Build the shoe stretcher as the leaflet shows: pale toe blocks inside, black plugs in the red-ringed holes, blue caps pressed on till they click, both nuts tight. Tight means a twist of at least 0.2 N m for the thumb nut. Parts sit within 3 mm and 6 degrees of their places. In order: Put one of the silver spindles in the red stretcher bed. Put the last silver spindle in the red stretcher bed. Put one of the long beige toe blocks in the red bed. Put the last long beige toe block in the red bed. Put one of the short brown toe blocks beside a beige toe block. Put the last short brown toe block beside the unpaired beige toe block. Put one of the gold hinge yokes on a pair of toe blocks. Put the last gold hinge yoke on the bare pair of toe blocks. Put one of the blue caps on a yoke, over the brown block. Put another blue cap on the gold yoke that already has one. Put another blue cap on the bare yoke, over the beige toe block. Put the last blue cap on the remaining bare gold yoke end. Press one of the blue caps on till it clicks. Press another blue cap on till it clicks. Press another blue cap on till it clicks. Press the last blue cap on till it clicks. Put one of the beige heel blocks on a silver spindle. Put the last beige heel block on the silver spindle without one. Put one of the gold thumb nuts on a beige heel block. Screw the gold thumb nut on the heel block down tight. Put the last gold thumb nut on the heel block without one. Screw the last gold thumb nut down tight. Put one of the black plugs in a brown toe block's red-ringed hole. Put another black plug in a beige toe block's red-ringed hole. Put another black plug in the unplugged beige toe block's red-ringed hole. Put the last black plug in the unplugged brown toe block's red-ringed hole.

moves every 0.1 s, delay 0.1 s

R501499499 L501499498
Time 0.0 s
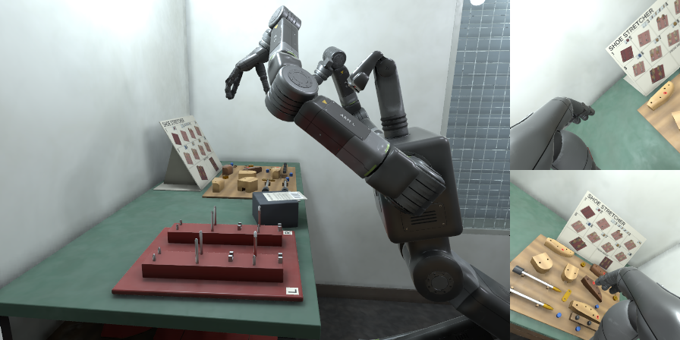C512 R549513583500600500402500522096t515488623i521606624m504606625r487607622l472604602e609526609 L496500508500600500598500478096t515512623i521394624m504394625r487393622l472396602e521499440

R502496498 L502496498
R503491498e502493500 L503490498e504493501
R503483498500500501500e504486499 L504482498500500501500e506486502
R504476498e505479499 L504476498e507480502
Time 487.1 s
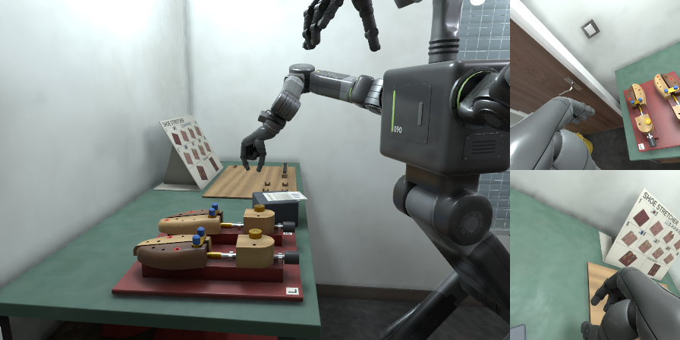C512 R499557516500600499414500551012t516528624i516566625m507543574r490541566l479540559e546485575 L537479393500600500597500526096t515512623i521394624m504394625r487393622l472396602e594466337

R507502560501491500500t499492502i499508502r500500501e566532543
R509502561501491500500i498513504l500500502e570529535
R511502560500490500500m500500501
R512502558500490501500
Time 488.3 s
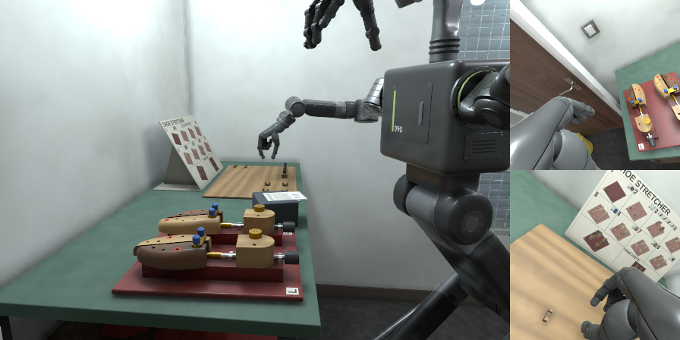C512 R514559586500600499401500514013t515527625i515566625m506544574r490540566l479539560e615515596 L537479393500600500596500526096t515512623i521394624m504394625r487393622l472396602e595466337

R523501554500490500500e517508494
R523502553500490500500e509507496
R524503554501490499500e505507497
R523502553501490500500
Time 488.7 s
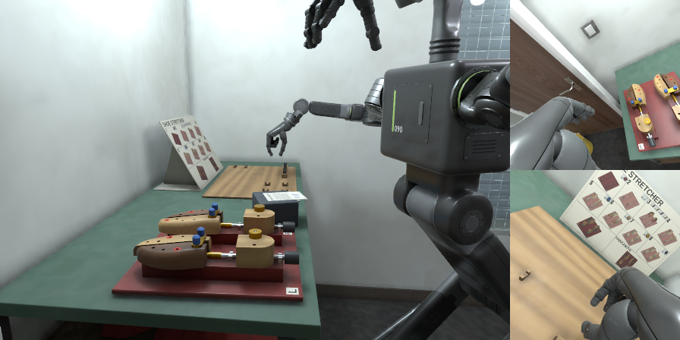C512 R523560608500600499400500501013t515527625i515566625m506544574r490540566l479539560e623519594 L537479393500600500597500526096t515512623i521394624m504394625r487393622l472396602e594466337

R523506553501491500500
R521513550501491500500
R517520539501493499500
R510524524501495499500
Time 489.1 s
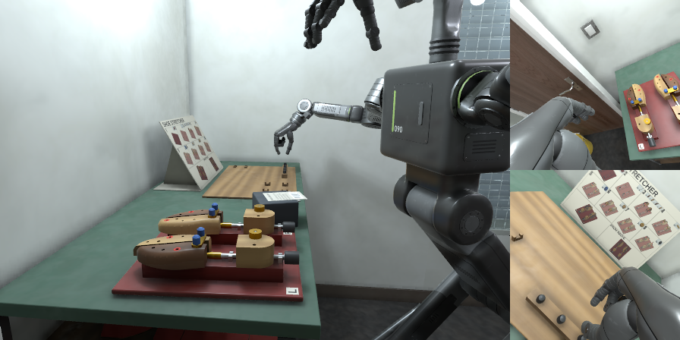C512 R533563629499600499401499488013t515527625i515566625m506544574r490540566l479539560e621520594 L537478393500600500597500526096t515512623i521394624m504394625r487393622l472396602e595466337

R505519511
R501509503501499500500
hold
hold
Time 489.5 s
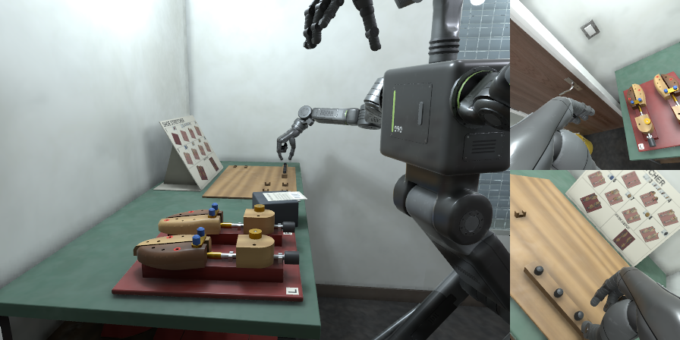C512 R536571636500600499401500484013t515527625i515566625m506544574r490540566l479539560e618521595 L537479393500600500597500526096t515512623i521394624m504394625r487393622l472396602e595466337

hold
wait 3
R498499498
R498499497
R498499498
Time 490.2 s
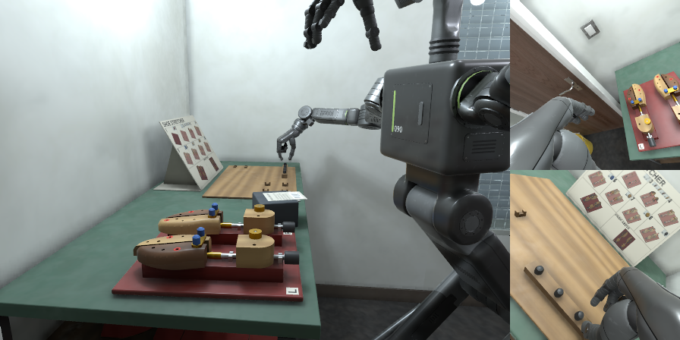C512 R535571636500600500401500484013t515527625i515566625m506544574r490540566l479539560e618521595 L537479393500600500597500526096t515512623i521394624m504394625r487393622l472396602e595466337

hold
hold
R499509498
R498519498e497509498
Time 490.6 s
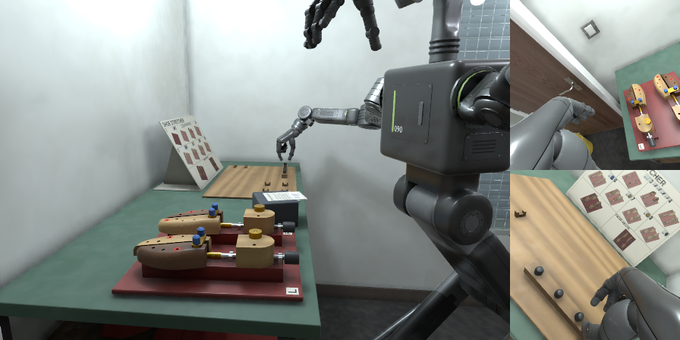C512 R535571636500600500401500484013t515527625i515566625m506544574r490540566l479539560e618521595 L537478393500600500597500526096t515512623i521394624m504394625r487393622l472396602e595466337

R498523499
R499518499
R500510499
hold
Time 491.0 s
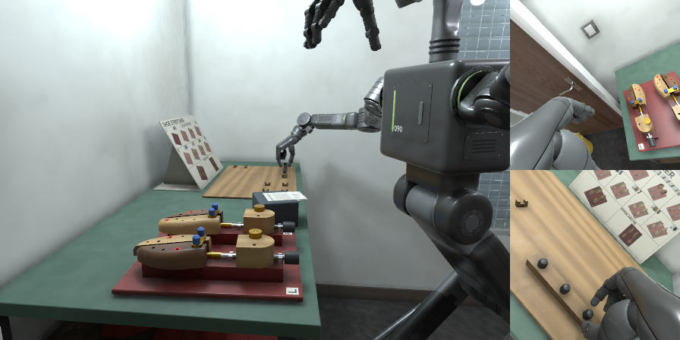C512 R535580636500600500401500484013t515527625i515566625m506544574r490540566l479539560e617524594 L537479393500600500596500526096t515512623i521394624m504394625r487393622l472396602e595466337

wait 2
R499499499
Rt500506500i500495500
hold
Rt500506500i500495500
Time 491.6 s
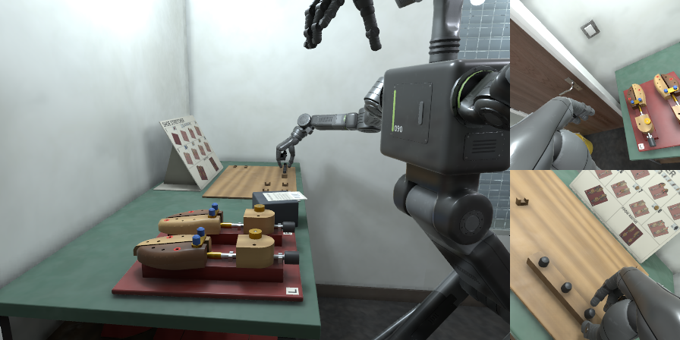C512 R535580636500600500401500484012t515528625i515565626m506544574r490540566l479539560e617524594 L537479393500600500596500526096t515512623i521394624m504394625r487393622l472396602e595466337

Rt500505500i500495500
Rt500505500i500495500
Rt500502499i500498499
Rt501506498i501494498m500500498r500500499l500500499
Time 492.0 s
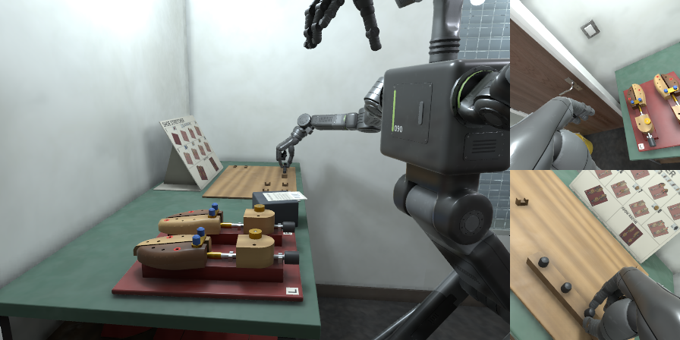C512 R535580636500600500401500484004t515533625i515560626m506544574r490540566l479539560e617524594 L537479393500600500597500526096t515512623i521394624m504394625r487393622l472396602e595466337

Rt501507497i501493497m500500497r500500497l500500497
R499497499t501508498i501493498
R499492499m500500497r500500497l501500497
R499483499m500500497r500500497l501501498
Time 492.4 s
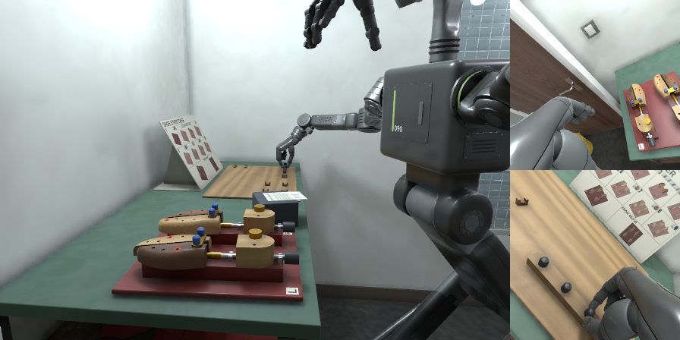C512 R535580636500600500401500484003t515534624i516559625m506544572r490540563l479539557e617524594 L537479393500600500596500526096t515512623i521394624m504394625r487393622l472396602e595466337

R500471498m500500497l501501498
R498458496m500500497r500500497l500500498
R497448493
R492449483t500507498m500500497r499501498l500501498
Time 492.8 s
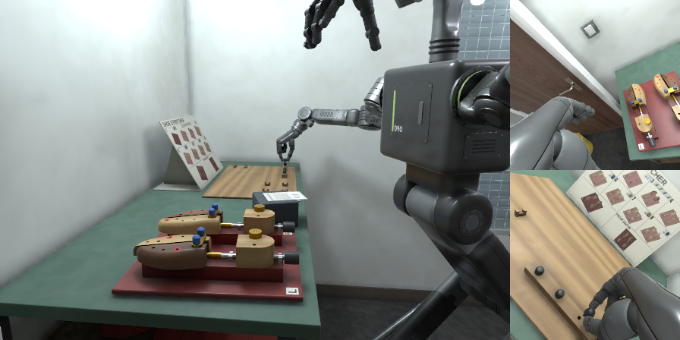C512 R535570635500600500401500484003t515534624i516560626m506544569r490540560l479540555e618521595 L537479393500600500597500526096t515512623i521394624m504394625r487393622l472396602e595466337

R487458468500501500500e504494501
R481472455e505500499
R479486448500502500500
R477495445500502499500
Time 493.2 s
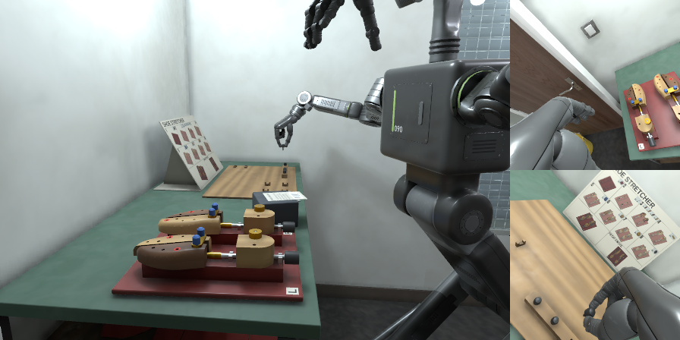C512 R531553625499600500401500485003t515534624i516560626m506544566r490541559l479541553e620518595 L537479393500600500596500526096t515512623i521394624m504394625r487393622l472396602e595466337

R477499443499502500500
R476499443499502500500e496496502
R477499443500502500500e491496503
R476499443500502500500e485493505
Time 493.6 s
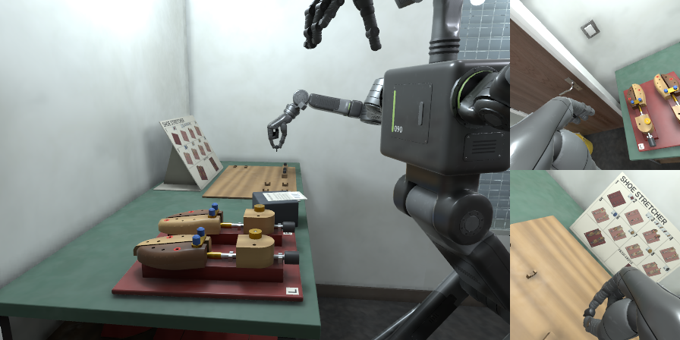C512 R522552603500600500401500487003t515534624i516560626m506544566r490541559l479541553e620516595 L537478393500600500596500526096t515512623i521394624m504394625r487393622l472396602e594466337

R476499443500502500500e482490506
R477500444500502500500e477489506
R476499443e471488506
R476499443499502500500e464487505
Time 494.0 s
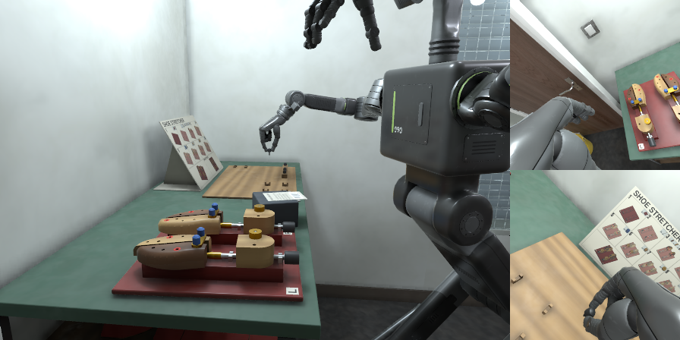C512 R513552581500600500400500490003t515534624i516560626m506544566r490541559l479541553e613513597 L537478393500600500597500526096t515512623i521394624m504394625r487393622l472396602e594466337

R477500444499502500500
R477499444500502500500
R477500443500502500500
R477500444500502500500
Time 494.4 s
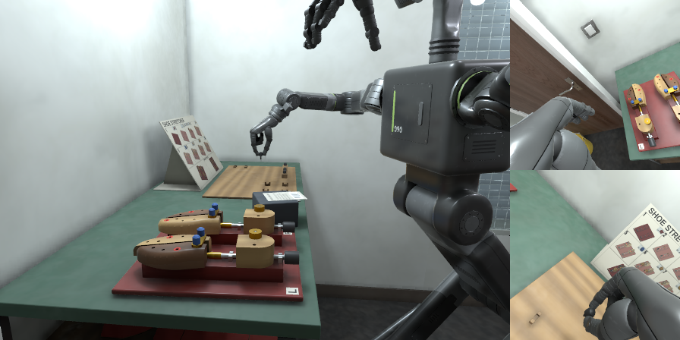C512 R504552559500600500400500492003t515534624i516560626m506544566r490541559l479541553e597506599 L537479393500600500596500526096t515512623i521394624m504394625r487393622l472396602e594466337

R477500444500502501500
R477499443500502501500
R478499444500502500500e442478477
R477499444500502500500e440479472
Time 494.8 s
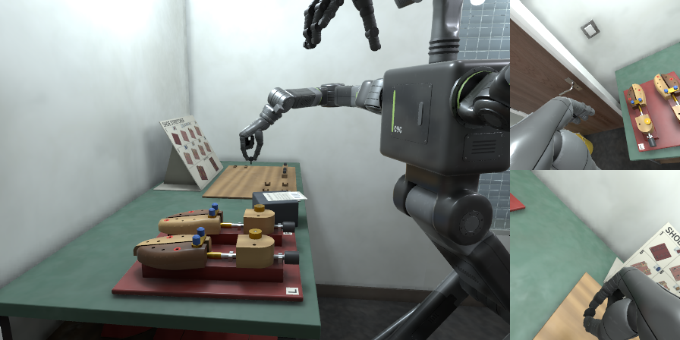C512 R496553537500600500400500495003t515534624i516560626m506544566r490541559l479541553e575499595 L537479393500600500596500526096t515512623i521394624m504394625r487393622l472396602e594466337

R477499445500502500500e444480468
R478500444499502501500e447485464
R478499444500502501500e449488459
R478499444500502500500e453490456
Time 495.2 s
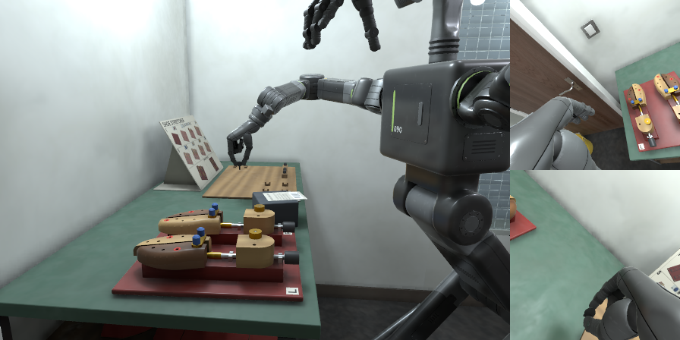C512 R487553514500600500400500497003t515534624i516560626m506544566r490541559l479541553e552491582 L537479393500600500596500526096t515512623i521394624m504394625r487393622l472396602e594466337

R478499444500502500500e456493452
R478500445500502500500e461495450
R478499444500502501500e465497448
R478499445500502501500e469499447
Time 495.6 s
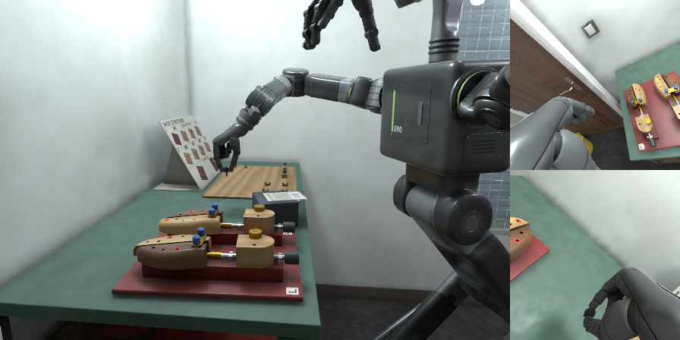C512 R478553492501600500400501500003t515534624i516560626m506544566r490541559l479541553e535488563 L537479393500600500596500526096t515512623i521394624m504394625r487393622l472396602e594466337

R479499446500502501500e474501445
R479499445e478500443
R479500445499502500500t502507498r500501499
R479504447
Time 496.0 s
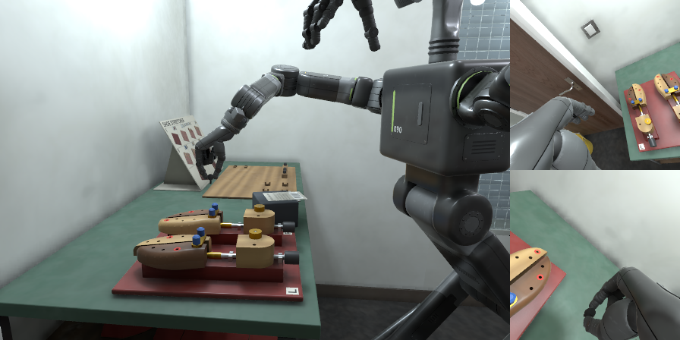C512 R469553470500600501400500503003t515534624i516560626m506544566r490541559l479541553e524487541 L537479393500600500596500526096t515512623i521394624m504394625r487393622l472396602e594466337

R480511449500502501500
R485518461
R492523478
R497520494e499511489
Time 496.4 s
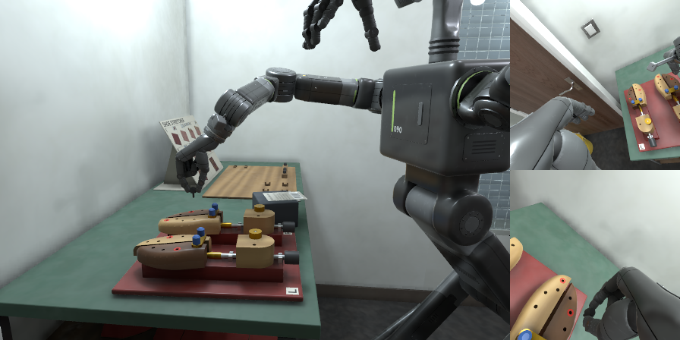C512 R461557450501600501400501505003t516534624i516560626m506544566r490542558l479541553e520492519 L537479392500600500596500526096t515512623i521394624m504394625r487393622l472396602e594466337

R500511501
hold
R501499501499500500500
hold
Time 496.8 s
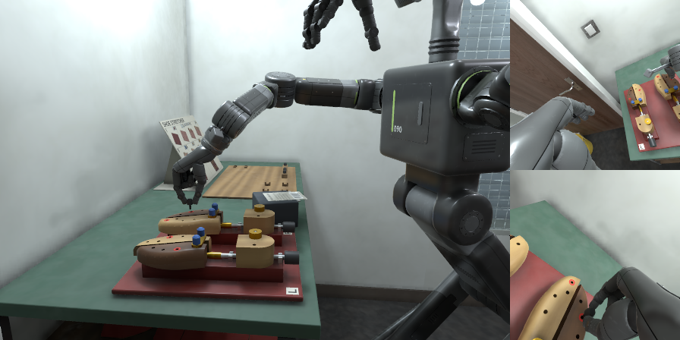C512 R460563448500600501400500505003t516534624i516560626m506544566r490542558l479541553e520495516 L537479393500600500597500526096t515512623i521394624m504394625r487393622l472396602e594466337

hold
R501499502
R502499503500500501500
R502501503
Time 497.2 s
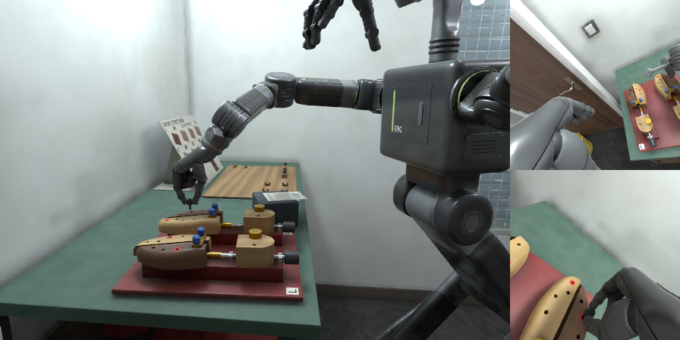C512 R460563448500600500400500505003t516534624i516560626m506544566r490542558l479541553e520495516 L537479392500600500596500526096t515512623i521394624m504394625r487393622l472396602e595466337

R501503502
R501504501
R501503501t500506498
R501502501
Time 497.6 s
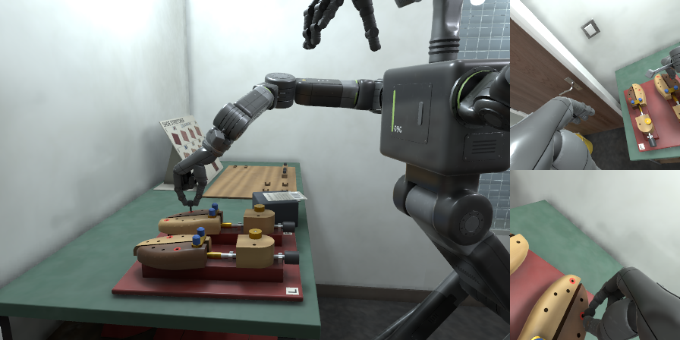C512 R461564448500600500400500505003t516534624i516560626m506544566r490542558l479541553e519496517 L537479392500600500597500526096t515512623i521394624m504394625r487393622l472396602e595466337

R501502501
R500503501
R501504501
R501504501
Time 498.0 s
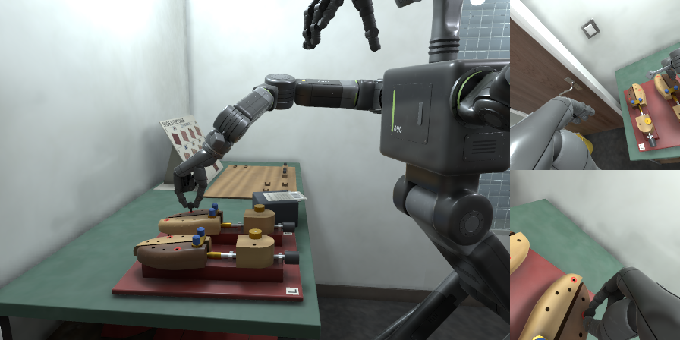C512 R461565448500600500400500505003t515534624i516559625m506544566r490542558l479541553e519497517 L537479392500600500597500526096t515512623i521394624m504394625r487393622l472396602e595466337

R501503501
R501502501
R501502501
hold
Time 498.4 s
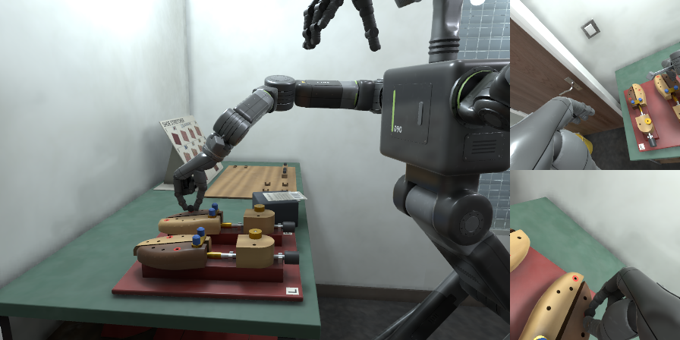C512 R461567448499600500400499505003t515534624i516559625m506544566r490542558l479541553e519498516 L537479392500600500596500526096t515512623i521394624m504394625r487393622l472396602e595466337

R501499501
hold
hold
hold
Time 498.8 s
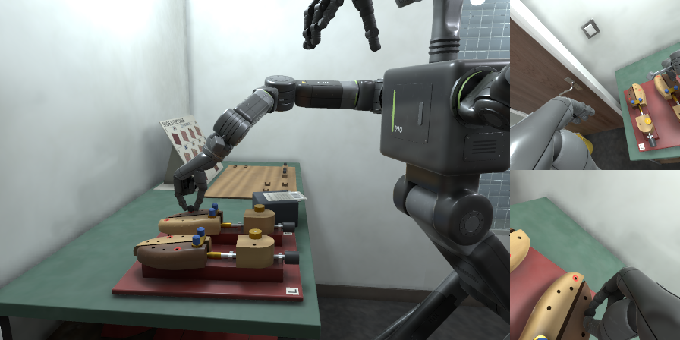C512 R461567448500600500400500505003t515534624i516559625m506544566r490542558l479541553e519498516 L537479392500600500597500526096t515512623i521394624m504394625r487393622l472396602e595466337

hold
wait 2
Rt500503499i500497499
Rt500499500i500501500
hold
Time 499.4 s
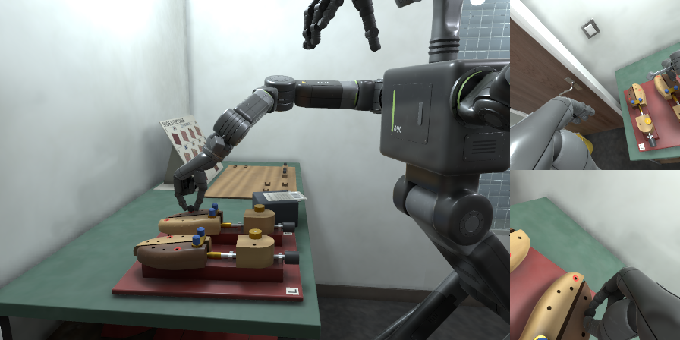C512 R461567448500600500400500505003t515534624i516560626m506544566r490542558l479541553e519498516 L537479392500600500596500526096t515512623i521394624m504394625r487393622l472396602e595466337

Rt500498500i500501500
Rt500497500i500502500
Rt500496500i499503500
Rt500494500i499505499m500499503r500499502l500499502
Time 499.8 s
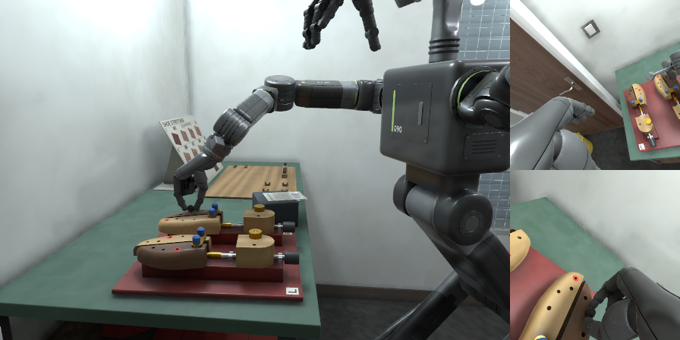C512 R461567448500600500400500505006t515532624i516562626m506544566r490542558l479541553e519498516 L537479392500600500597500526096t515512623i521394624m504394625r487393622l472396602e595466337

Rt500493501i499504500m500499505r500499504l500500503
Rt500493501m500500504l500498505
Ri500501500m500501504
R501490501m500501503r500500502l501499503
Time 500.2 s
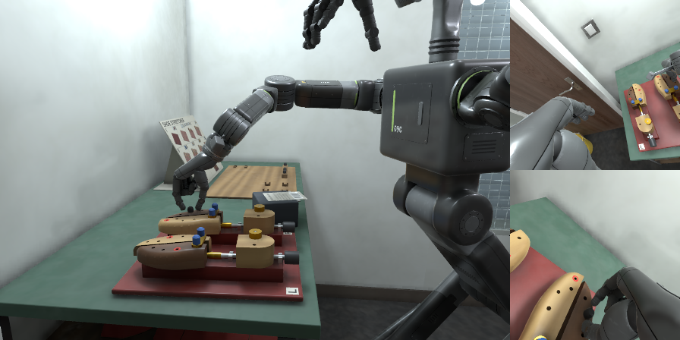C512 R461567448500600500400500505013t515527624i515567626m506543570r490541562l478540557e519498516 L537479392500600500597500526096t515512623i521394624m504394625r487393622l472396602e595466337

R501475502t500496501m500500502r500500502
R505466514t501500500m500500502r500500502
R512468532t500503500m500500502r500500502l500500501
R519479548499499500500r500500502e508483553
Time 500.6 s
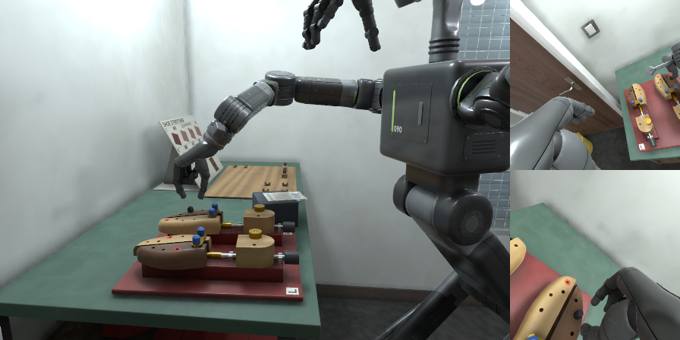C512 R462558451499600500400499505016t515524625i515567625m507543573r490541564l479539559e520494519 L537479392500600501596500526096t515512623i521394624m504394625r487393622l472396602e595466337

R521490555499498500500e512487557
R522499558500498499500r500500501
R523501558500498499500
R523502558500498499500
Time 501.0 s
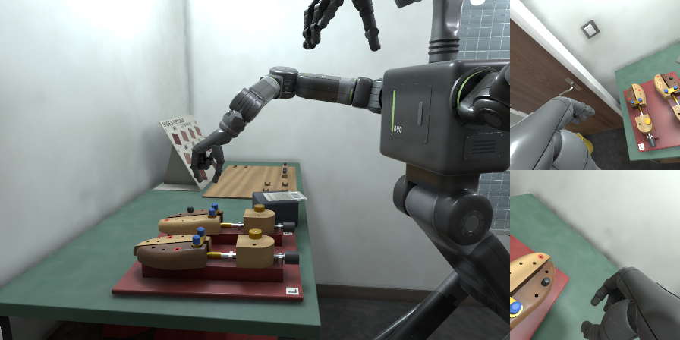C512 R469555472499600499400499503013t515527625i515567625m507544574r490540566l479539560e524489541 L537479393500600500597500526096t515512623i521394624m504394625r487393622l472396602e594466337

R523502558e528500555
R523502557500498500500e531501551
R523501556500498500500e536501548
R523501556500498499500
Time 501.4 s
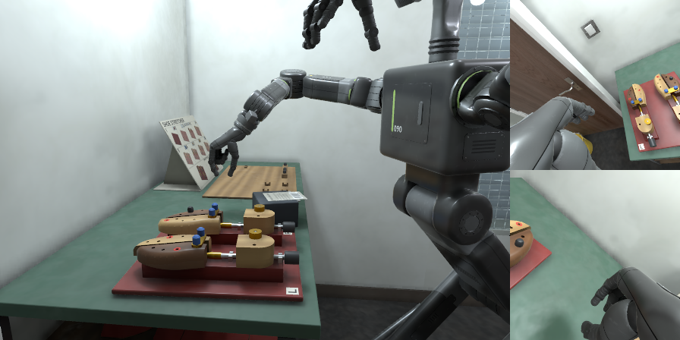C512 R478556495499600499400499501013t515527625i515567625m507544574r490540566l479539560e534489563 L537479393500600500597500526096t515512623i521394624m504394625r487393622l472396602e595466337

R522501556501498499500
R522501556
R523502556500498500500
R523501556
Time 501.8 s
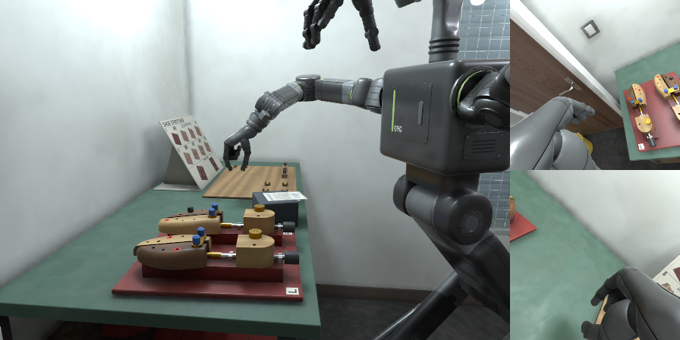C512 R486556517500600500400500498013t515527625i515567625m507544574r490540566l479539560e551492581 L537479393500600500597500526096t515512623i521394624m504394625r487393622l472396602e595466337

R523502557500498500500
R522501556
R522501555500498499500
R521501555
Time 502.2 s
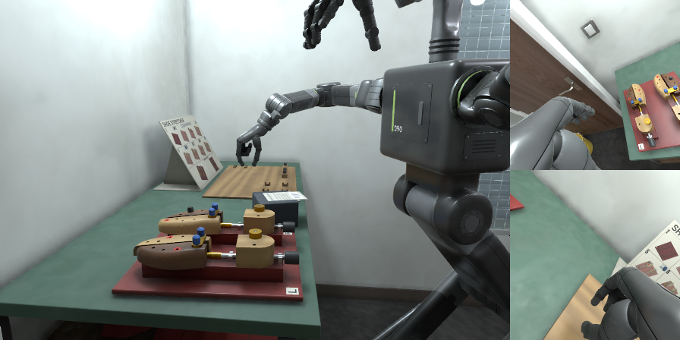C512 R495557540499600499400499496013t515527625i515567625m507544574r490540566l479539560e574499594 L537479393500600500597500526096t515512623i521394624m504394625r487393622l472396602e595466337

R521502556500498500500e556518508
R522502556501498500500e553518505
R522502555e548518501
R522501555500498499500e541515498
